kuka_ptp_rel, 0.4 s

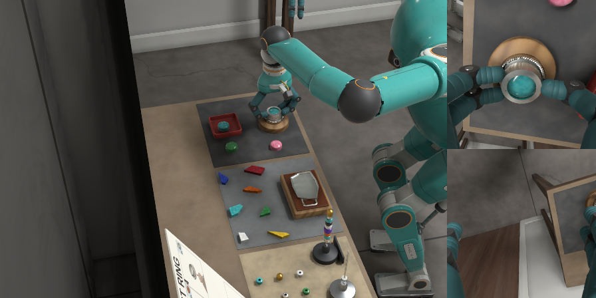R joints 140 43 -58 86 114 -116 -7, 439 -17 242, 0 0 -100, 0 100 0, 126, tips 0 -75 146, 12 74 147, -12 74 147. L joints 125 77 -84 109 -75 87 83, 492 216 32, -1 0 -100, 91 41 -1, 33, tips 0 27 129, 12 -23 131, -12 -24 131. Torso joints 350. Camera 535 1715 1305, 4 -73 -68, -100 -4 -2

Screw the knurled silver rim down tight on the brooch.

R: PTP_REL {A1 0.15, A2 -0.05, A3 0.02, A4 -0.11, A5 0.03, A6 -0.09, A7 0.01}
L: PTP_REL {A1 -1.66, A2 0.15, A3 2.49, A4 -0.05, A5 -0.27, A6 1.16, A7 -46.30}
L: GRIP(18.0)
L: SET_thumb({thumb_x 0.0, thumb_y -3.3, thumb_z -1.3})
L: SET_index({index_x 0.0, index_y 3.5, index_z -0.9})
L: SET_middle({middle_x 0.0, middle_y 2.4, middle_z -1.1})
